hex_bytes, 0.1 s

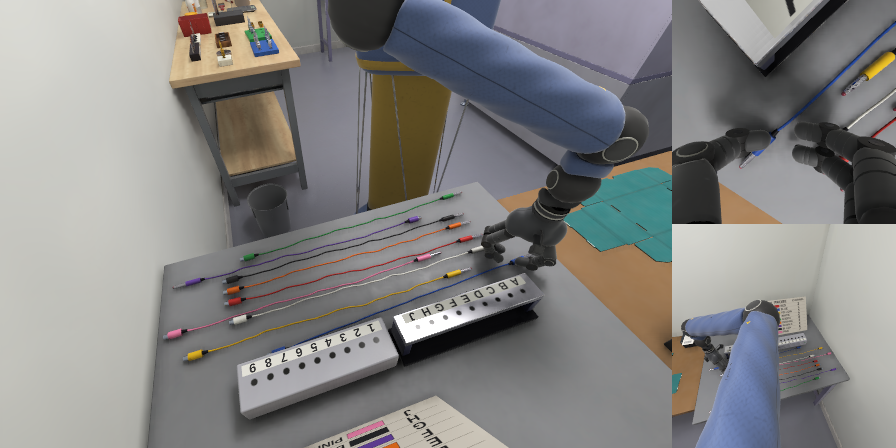R 395 633 447, -6 100 8, -89 -9 46, 26, tips 0 -27 162, 15 21 160, -15 21 160. Base. Camera 652, -4 73 68, 100 5 0

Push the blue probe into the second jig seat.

7FF7FF7DE800800800CB380081B7FB800800800800800800800800800
